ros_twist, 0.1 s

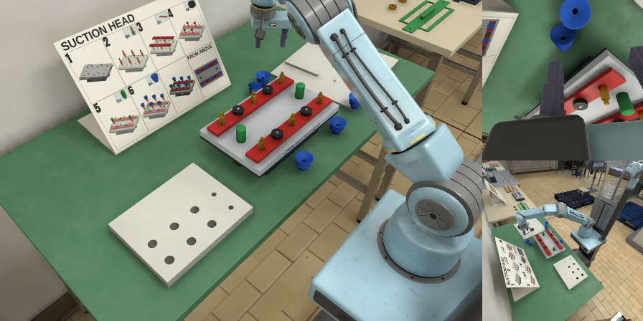R 679 -206 155, 7 0 -100, -66 -75 -4, 59. Base. Camera 31 583 769, 46 -50 -73, -74 -67 0

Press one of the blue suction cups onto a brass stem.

twist: {linear: {x: 0.057, y: -0.014, z: -0.162}, angular: {x: 0.07, y: 0.13, z: -0.72}}
gripper: {position: 0.059}
cmd_vel: {linear: {x: 0.000, y: 0.000}, angular: {z: 0.00}}
